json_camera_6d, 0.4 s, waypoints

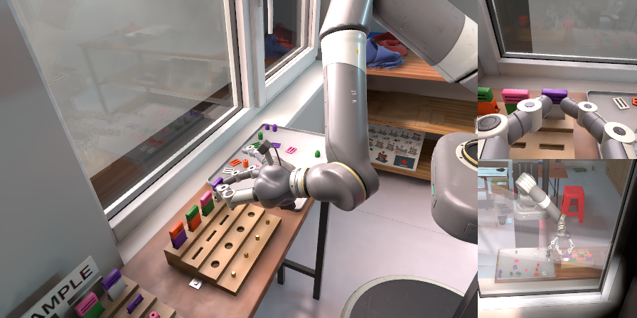R -25 60 736, -80 7 60, 48 -52 70, 9, tips 0 -18 176, 30 110 167, 0 14 178, -30 112 167. Camera 552, -8 -82 -56
{"arm": {"position": [-0.025, 0.060, 0.736], "rotation": [-0.358, -0.851, -0.384, 0.484, -0.521, 0.704], "gripper": 0.009, "thumb": [0.000, -0.018, 0.176], "index": [0.030, 0.110, 0.167], "middle": [0.000, 0.014, 0.178], "ring": [-0.030, 0.112, 0.167]}}

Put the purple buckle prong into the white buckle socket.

{"arm": {"position": [-0.025, 0.060, 0.736], "rotation": [-0.358, -0.851, -0.384, 0.483, -0.521, 0.704], "gripper": 0.014, "thumb": [0.000, -0.021, 0.176], "index": [0.030, 0.124, 0.157], "middle": [0.000, 0.018, 0.178], "ring": [-0.030, 0.125, 0.157]}}
